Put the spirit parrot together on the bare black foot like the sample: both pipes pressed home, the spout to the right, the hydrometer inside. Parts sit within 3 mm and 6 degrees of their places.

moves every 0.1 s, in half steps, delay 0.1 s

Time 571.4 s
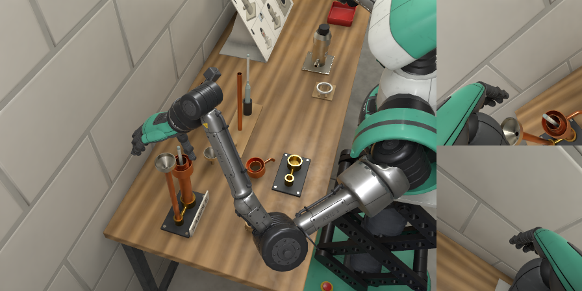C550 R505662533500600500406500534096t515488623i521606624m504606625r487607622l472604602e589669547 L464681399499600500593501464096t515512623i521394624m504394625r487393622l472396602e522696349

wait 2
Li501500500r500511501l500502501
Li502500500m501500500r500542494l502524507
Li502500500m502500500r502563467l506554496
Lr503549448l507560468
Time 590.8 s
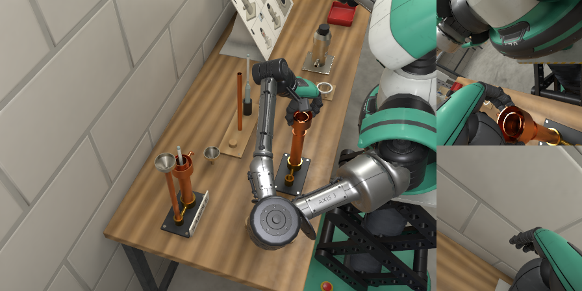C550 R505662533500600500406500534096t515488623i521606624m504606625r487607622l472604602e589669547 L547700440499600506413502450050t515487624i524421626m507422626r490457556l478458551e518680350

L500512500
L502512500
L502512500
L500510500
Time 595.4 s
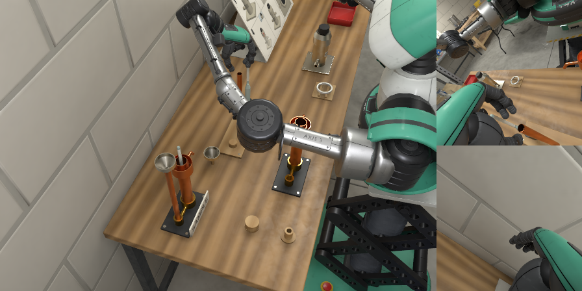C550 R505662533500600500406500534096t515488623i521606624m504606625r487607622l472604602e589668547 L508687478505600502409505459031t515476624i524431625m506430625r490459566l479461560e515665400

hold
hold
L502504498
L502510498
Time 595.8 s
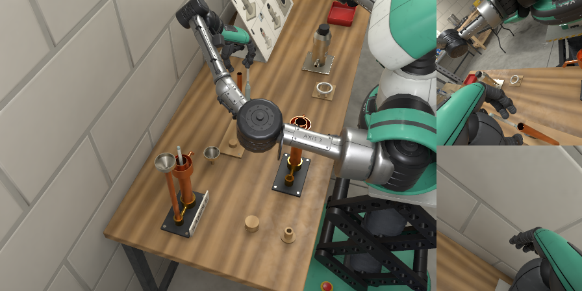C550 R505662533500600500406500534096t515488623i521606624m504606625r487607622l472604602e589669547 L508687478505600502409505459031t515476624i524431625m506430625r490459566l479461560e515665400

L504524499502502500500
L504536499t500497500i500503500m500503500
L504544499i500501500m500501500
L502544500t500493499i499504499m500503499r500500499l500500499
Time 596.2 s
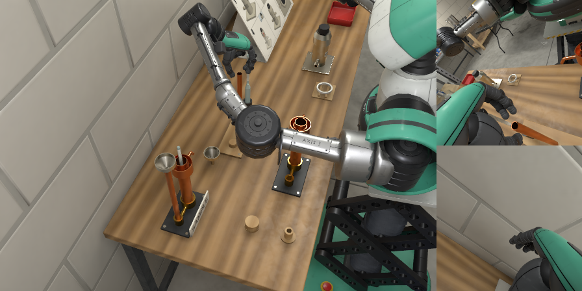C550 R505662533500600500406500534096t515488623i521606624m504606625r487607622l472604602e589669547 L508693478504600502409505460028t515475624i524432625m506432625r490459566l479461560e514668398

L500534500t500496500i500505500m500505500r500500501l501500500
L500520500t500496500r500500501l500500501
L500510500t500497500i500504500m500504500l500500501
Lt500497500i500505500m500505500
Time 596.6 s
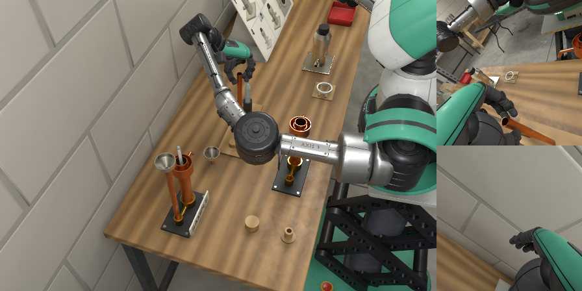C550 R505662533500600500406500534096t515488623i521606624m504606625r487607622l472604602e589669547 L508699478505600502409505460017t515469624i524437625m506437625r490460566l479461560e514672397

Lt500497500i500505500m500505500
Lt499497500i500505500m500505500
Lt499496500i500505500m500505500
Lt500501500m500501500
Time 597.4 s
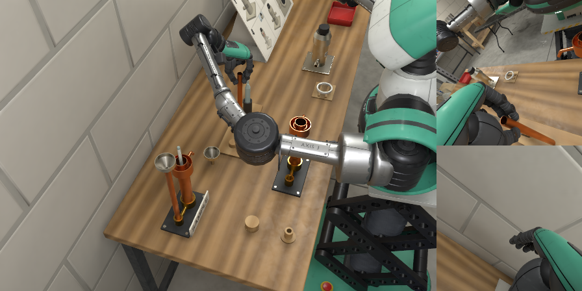C550 R505662533500600500406500534096t515488623i521606624m504606625r487607622l472604602e589669547 L508700478505600502409505459007t515465624i524443625m507443625r490459564l479461558e514673397

Li498507498m500507498r500500497l501499497
Lt501489497r500500497
Lr500500497l500500498
L502498498
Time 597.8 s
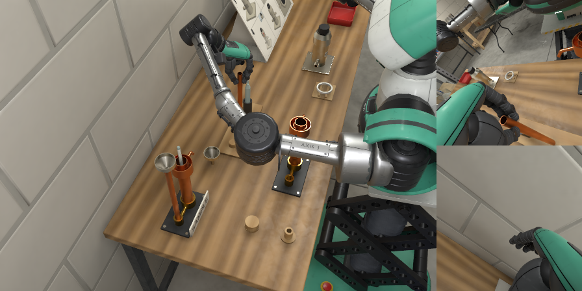C550 R505662533500600500406500534096t515488623i521606624m504606625r487607622l472604602e589669547 L508700478505600502409505460007t515465624i523444625m507443625r490460561l479460555e514673397

Lt501488496i499506498m499505497r500499497l500500498
L500498500
hold
Lr499499498l500499499
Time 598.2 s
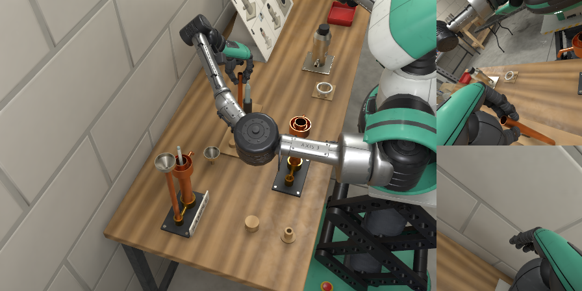C550 R505662533500600500406500534096t515488623i521606624m504606625r487607622l472604602e589669547 L508700478505600502409505459007t516465624i524444626m506443625r490459558l479460553e514673397

hold
L502496498
L502490498r500499499l500499499
L500482500
L500466500
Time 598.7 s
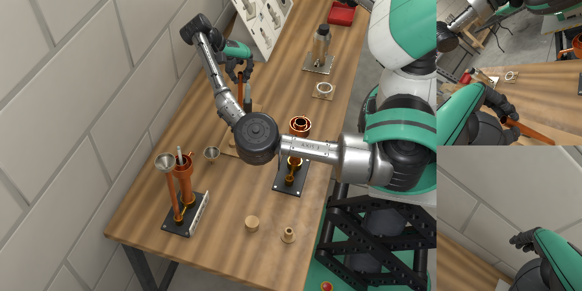C550 R505662533500600500406500534096t515488623i521606624m504606625r487607622l472604602e589669547 L508699478505600502409505460006t516465624i524444626m506443625r490458556l478458551e514672397

L500448498e503466507
L502436490
L504432480500498500500
L509438463500496500500
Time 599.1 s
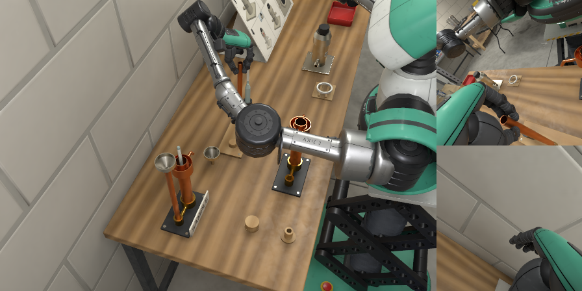C550 R505662533500600500406500534096t515488623i521606624m504606625r487607622l472604602e589669547 L509688477505600502409505459006t516465624i524444626m506443625r490457556l478458551e514667398

L515450442500494500500
L521466420500492498500
L526482403498490498500e491510393
L536492395498488500500t500489496
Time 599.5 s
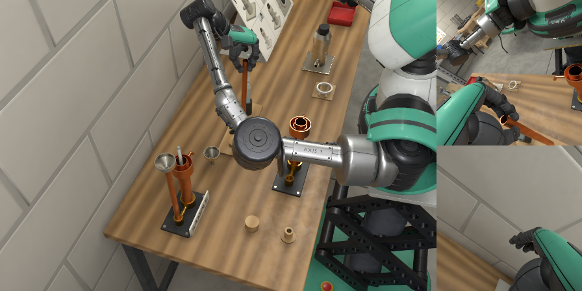C550 R505662533500600500406500534096t515488623i521606624m504606625r487607622l472604602e589669547 L512679465505600503411505455006t516465624i524444626m506443625r490457556l478458551e512665387

L544500392498488500500
L553510398500488498500
L560514405500488498500
L569520415498488498500e531518396
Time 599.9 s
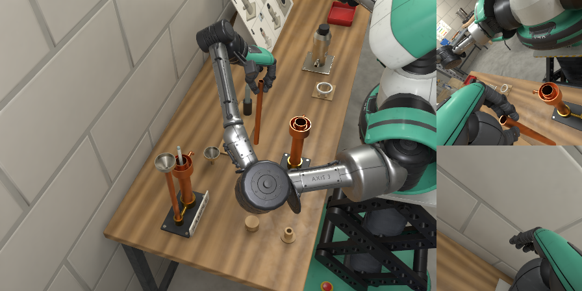C550 R505662533500600500406500534096t515488623i521606624m504606625r487607622l472604602e589668547 L521680443504600504415505447006t515465624i524444626m506443625r490457556l478458551e514669363

L573524424498490498500e538512403
L569528435498490498500e543508410
L559528446500490498500
L544532459498492498500
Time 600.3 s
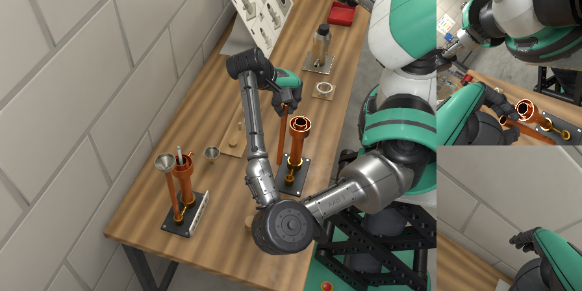C550 R505662533500600500406500534096t515488623i521606624m504606625r487607622l472604602e589668547 L535685429503600503419505441006t515465624i524444626m506443625r490457556l478458551e521672343

L529528475498494498500
L516524489500496498500
L507516495
L502510498500498500500
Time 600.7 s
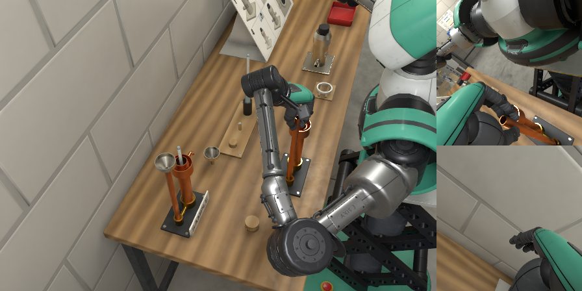C550 R505662533500600500406500534096t515488623i521606624m504606625r487607622l472604602e589669547 L541691424504600504422506438006t515465624i524444626m506443625r490457556l478458551e528673334

hold
hold
hold
L502500498
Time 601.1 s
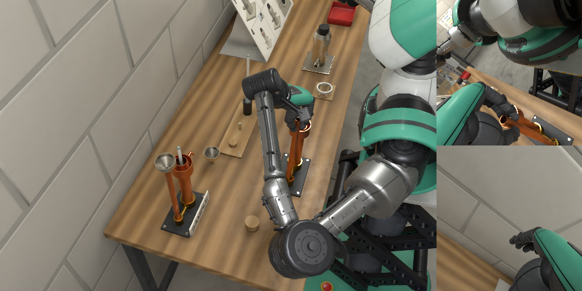C550 R505662533500600500406500534096t515488623i521606624m504606625r487607622l472604602e589669547 L541692424504600504422505437006t515465624i524444626m506443625r490457556l478458551e528674333

L504500499
L507502497
L509504498
L507504497
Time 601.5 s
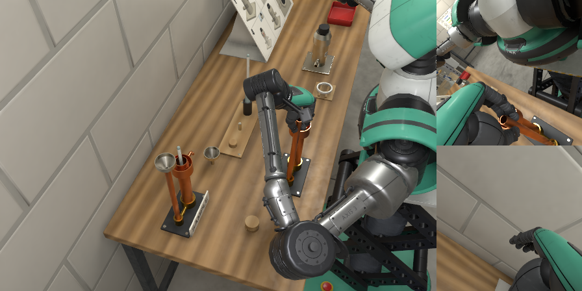C550 R505662533500600500406500534096t515488623i521606624m504606625r487607622l472604602e589669547 L542692424504600503422505437006t515465624i524444626m506443625r490457556l478458551e529674332

L505502497t499489497i499506497m500505498
L502500498
hold
hold
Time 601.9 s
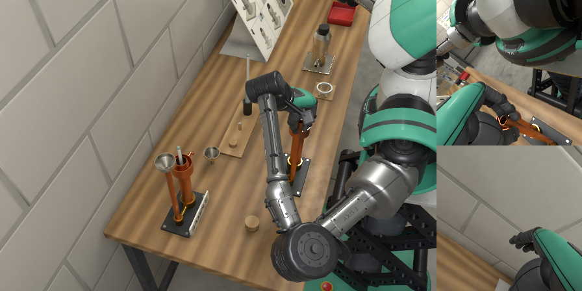C550 R505662533500600500406500534096t515488623i521606624m504606625r487607622l472604602e589669547 L543693423504600504422505437006t514465624i524445625m506443625r490457556l478458551e529674332

hold
hold
L500500502
L498500502
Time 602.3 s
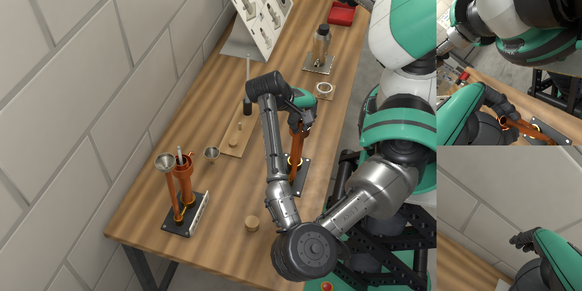C550 R505662533500600500406500534096t515488623i521606624m504606625r487607622l472604602e589669547 L543693423504600504422505437006t514465624i524445625m506443625r490457556l478458551e529674332

L496500501
L496500501t502488496m500506497
hold
hold
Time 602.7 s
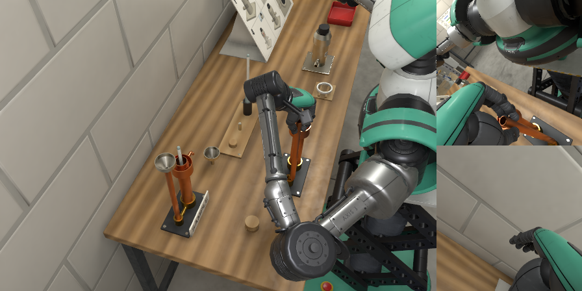C550 R505662533500600500406500534096t515488623i521606624m504606625r487607622l472604602e589669547 L542693424504600504422505437006t514465624i524445625m506443625r490457556l478458551e529674332

L500502500
L498506500
L500510500
L500510498
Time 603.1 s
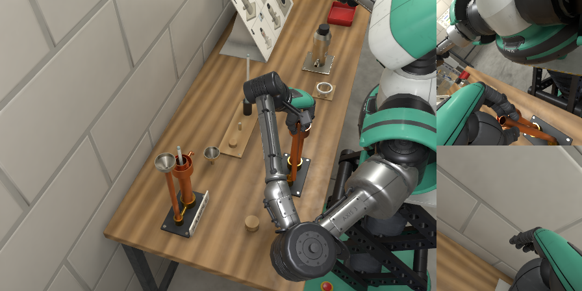C550 R505662533500600500406500534096t515488623i521606624m504606625r487607622l472604602e589669547 L541694424504600504422505437006t515465624i524444625m506443625r490457556l478458551e529674332

L500498500
hold
hold
hold
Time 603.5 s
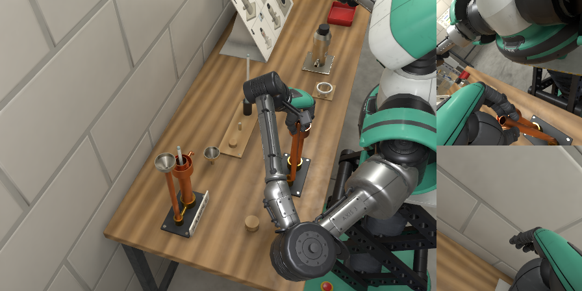C550 R505662533500600500406500534096t515488623i521606624m504606625r487607622l472604602e589669547 L541694424504600504422505437006t515465624i524445624m506443625r490457556l478458551e529674332

hold
hold
hold
L500494498
L500490500
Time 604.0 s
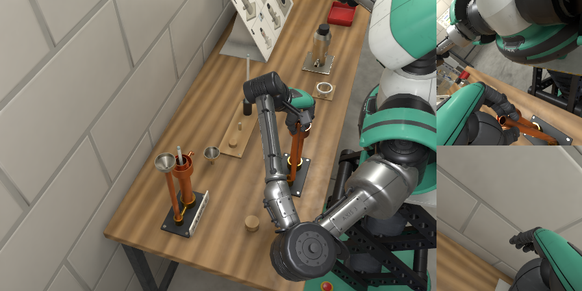C550 R505662533500600500406500534096t515488623i521606624m504606625r487607622l472604602e589669547 L541694424504600504422505437006t515465624i524445624m506443625r490457556l478458551e529674332

hold
L500496502
L498498502
hold
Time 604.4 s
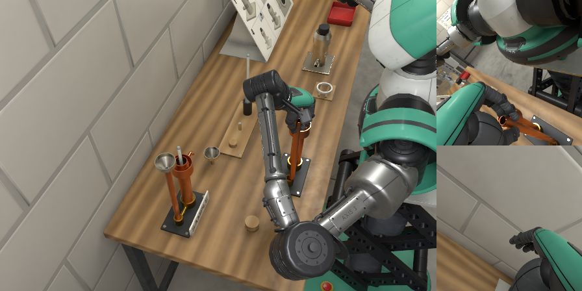C550 R505662533500600500406500534096t515488623i521606624m504606625r487607622l472604602e589669547 L541693424504600504422505437006t515465624i524444625m506443625r490457556l478458551e529674332

L498498502
hold
L498502500
L500506500
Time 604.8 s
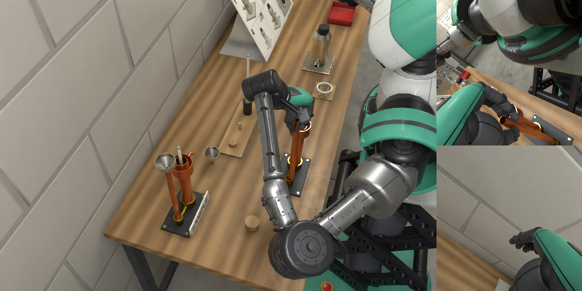C550 R505662533500600500406500534096t515488623i521606624m504606625r487607622l472604602e589669547 L541692424504600504422505437006t515465624i524444625m506443625r490457556l478458551e528674333

L500510500
L500510500
L500508498
L500498500
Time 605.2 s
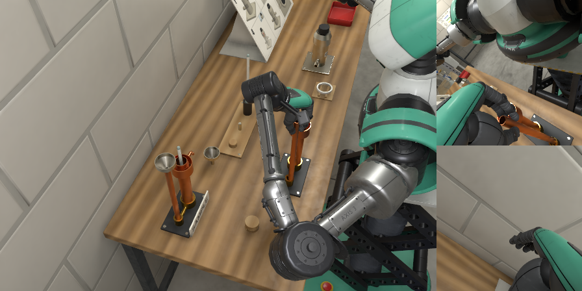C550 R505662533500600500406500534096t515488623i521606624m504606625r487607622l472604602e589668547 L541694424504600504422505437006t515465624i524445624m506443625r490457556l478458551e529675333

L500498500
hold
hold
Lt502488496i498505499
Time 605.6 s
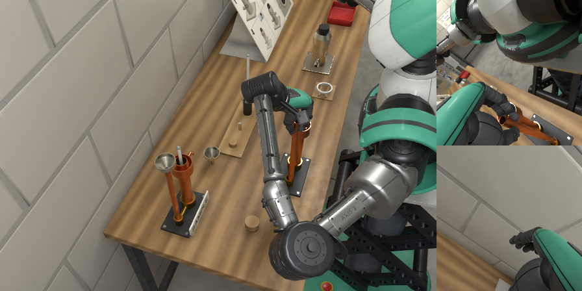C550 R505662533500600500406500534096t515488623i521606624m504606625r487607622l472604602e589669547 L540694424504600504422505437006t515465624i524445624m506443625r490457556l478458551e529675333

hold
hold
L500496500
L500492500
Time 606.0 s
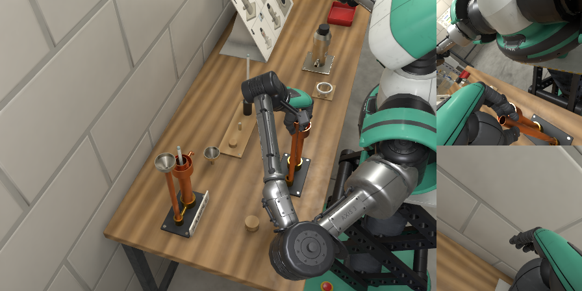C550 R505662533500600500406500534096t515488623i521606624m504606625r487607622l472604602e589669547 L541694424504600504422505437006t515465624i523444625m506443625r490457556l478458551e529675333

L500492500
hold
hold
hold
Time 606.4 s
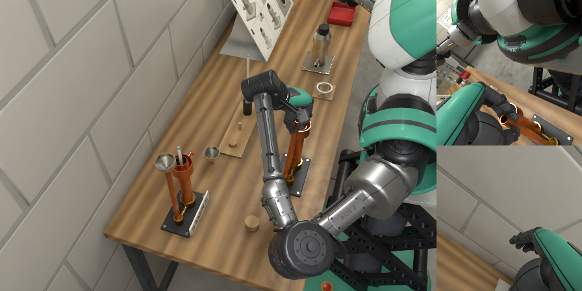C550 R505662533500600500406500534096t515488623i521606624m504606625r487607622l472604602e589669547 L540693424504600504422505437007t516465624i523444626m506443625r490457556l478458551e528675333

L500502500
L500506500
L500510498
L502510498
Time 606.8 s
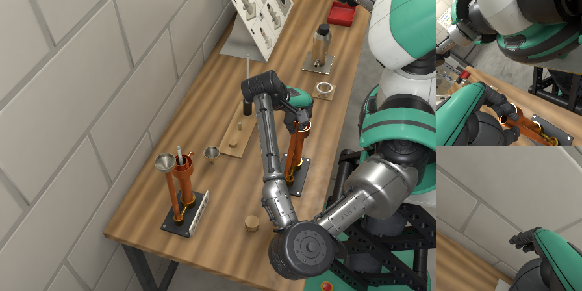C550 R505662533500600500406500534096t515488623i521606624m504606625r487607622l472604602e589669547 L540693424504600504422505437007t516465624i523444626m506443625r490457556l478458551e528675333

L502510500
L500498500
hold
hold
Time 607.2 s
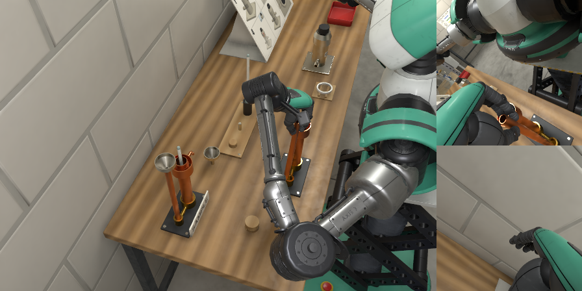C550 R506662533500600500406500534096t515488623i521606624m504606625r487607622l472604602e589669547 L541694424504600504422505437006t516465624i523444626m506443625r490457556l478458551e529675333

hold
hold
hold
L500498500
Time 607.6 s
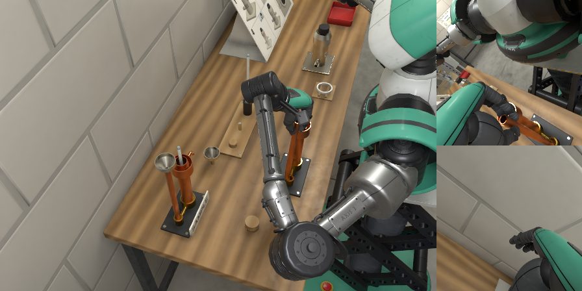C550 R505662533500600500406500534096t515488623i521606624m504606625r487607622l472604602e589669547 L541694424504600504422505437006t516465624i523443626m506443625r490457556l478458551e529675333

L500492500t500489496
L502490500
hold
hold
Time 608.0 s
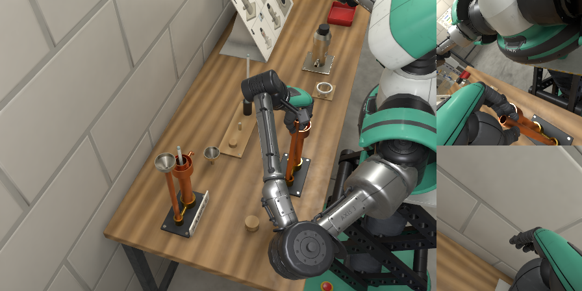C550 R505662533500600500406500534096t515488623i521606624m504606625r487607622l472604602e589669547 L541693424504600504422505437007t516465624i523444626m506443625r490457556l478458551e528675333

hold
L502500500
L502504500
L502508500
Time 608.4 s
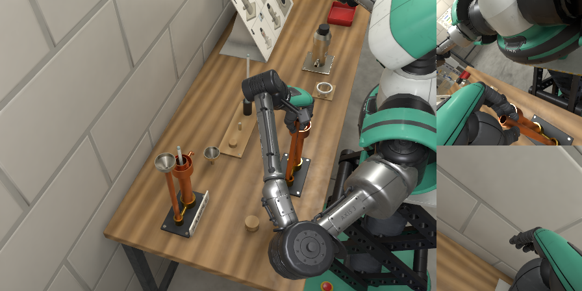C550 R505662533500600500406500534096t515488623i521606624m504606625r487607622l472604602e589669547 L541693424504600504422505437007t516465624i523444626m506443625r490457556l478458551e528675333

L500510500
L500510500
L500512500
L500498500
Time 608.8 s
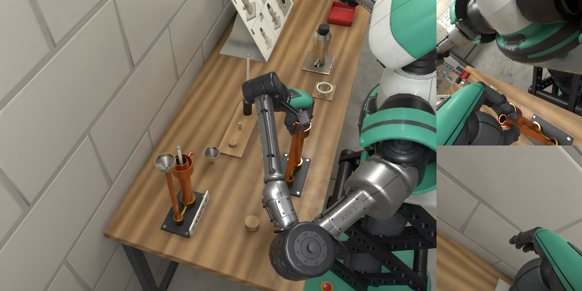C550 R505662533500600500406500534096t515488623i521606624m504606625r487607622l472604602e589668547 L541694424504600504422506437006t516465624i523444625m506443624r490457556l478458551e529675333

hold
hold
Lt499489497m500505498
hold
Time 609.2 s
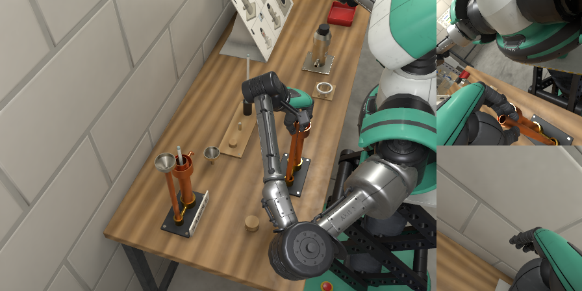C550 R505662533500600500406500534096t515488623i521606624m504606625r487607622l472604602e589669547 L541694424504600504422505437006t516465624i523444626m506443625r490457556l478458551e528675333

hold
L500498500
L500494500
L500490500
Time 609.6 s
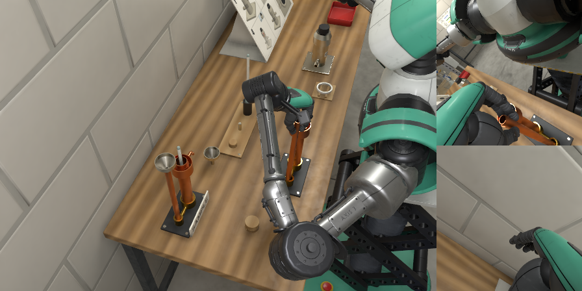C550 R505662533500600500406500534096t515488623i521606624m504606625r487607622l472604602e589669547 L541694424504600503422505437007t515465624i523444625m507443625r490457556l478458551e528675333

hold
hold
hold
L500502498
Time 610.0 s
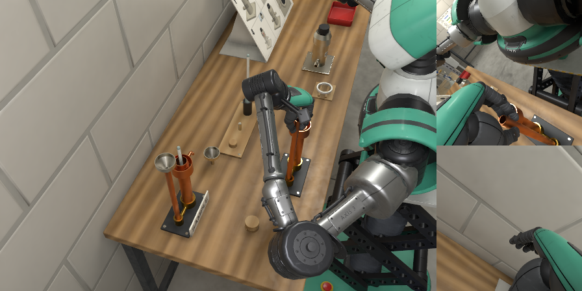C550 R505662533500600500406500534096t515488623i521606624m504606625r487607622l472604602e589669547 L541693424504600504422505437007t515465624i523444625m507443625r490457556l478458551e528675333

L500504498
L500508498
L502510500
L502510500
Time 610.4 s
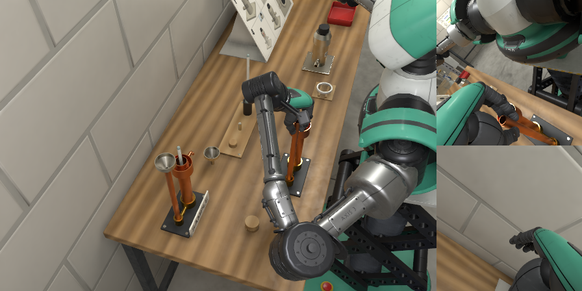C550 R505662533500600500406500534096t515488623i521606624m504606625r487607622l472604602e589669547 L541694424504600504422505437007t515465624i523444625m507443625r490457556l478458551e529675333

L502508500
L500506500
L500504500
hold
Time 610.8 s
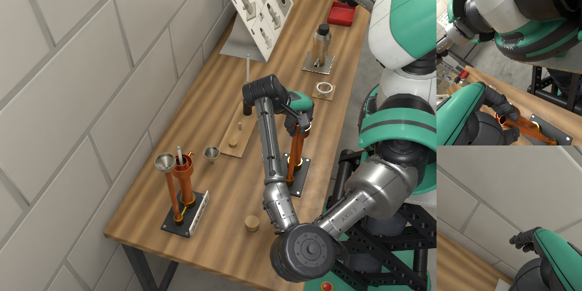C550 R505662533500600500406500534096t515488623i521606624m504606625r487607622l472604602e589669547 L541696424504600504422505437007t515465624i523444625m507443625r490457556l478458551e529676332

hold
hold
L498504498
L498508498
L498512498
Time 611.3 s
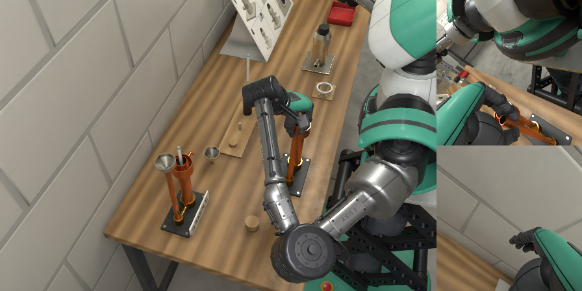C550 R505662533500600500406500534096t515488623i521606624m504606625r487607622l472604602e589669547 L541697424504600504422505437007t515465624i523444625m507443625r490457556l478458551e529676332

L498512498
L500512498t501489496
L500510498
hold
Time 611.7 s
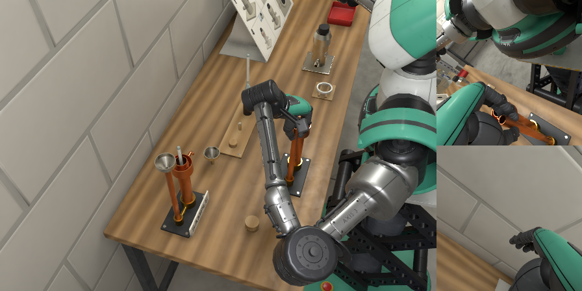C550 R505662533500600500406500534096t515488623i521606624m504606625r487607622l472604602e589668547 L541699424504600504422506437006t515465624i523444625m507442625r490457556l478458551e530677331

hold
L498502500
L498496500
L498494500
L498494498
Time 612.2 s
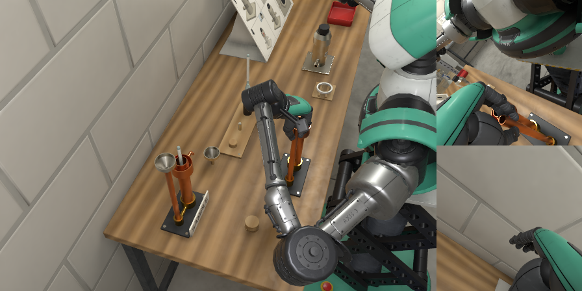C550 R505662533500600500406500534096t515488623i521606624m504606625r487607622l472604602e589669547 L541699424504600504422506437007t515465624i523444626m507442625r490457556l478458551e530677331

hold
Lt501490497i499507497m499507497
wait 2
L500498500t501495499i499503499m500503499
Lt500501500i499500500m501500500
L500492500i500499500m500499500
L500484500t500501500i500498500m500498500
